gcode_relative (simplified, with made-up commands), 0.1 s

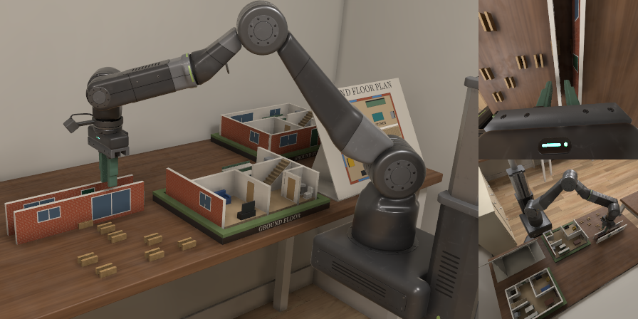R 515 466 904, 0 0 -100, 100 -1 0, 24. Base. Camera -667 1121 1460, 70 -63 -35, -65 -76 6

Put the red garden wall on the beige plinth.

G91 G1 X0.1 Y-0.2 Z-4.0
